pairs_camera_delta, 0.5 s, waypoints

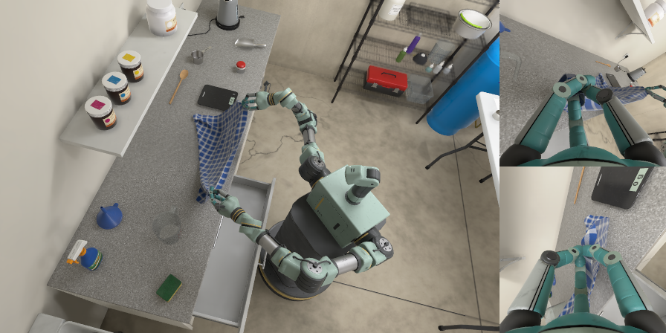R -25 -327 1572, -83 -2 56, 40 69 60, 0, tips 0 -6 146, 5 3 147, -8 -1 147. L -157 103 1299, -68 -55 50, 23 -80 -56, 14, tips 0 -9 141, 4 15 142, 19 -8 137. Camera 2348, 10 -50 -86

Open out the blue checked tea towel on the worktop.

R: position x=+62 y=-74 z=-116 rotation rx=-0.1 ry=-7.8 rz=+1.5 grip=+42 thumb thumb_x=+0 thumb_y=+27 thumb_z=-20 index index_x=-33 index_y=-19 index_z=-33 middle middle_x=+37 middle_y=-16 middle_z=-33 | L: position x=+61 y=-54 z=-119 rotation rx=+3.0 ry=-5.2 rz=+1.2 grip=+32 thumb thumb_x=+0 thumb_y=-14 thumb_z=-13 index index_x=-35 index_y=+2 index_z=-28 middle middle_x=+11 middle_y=+25 middle_z=-20
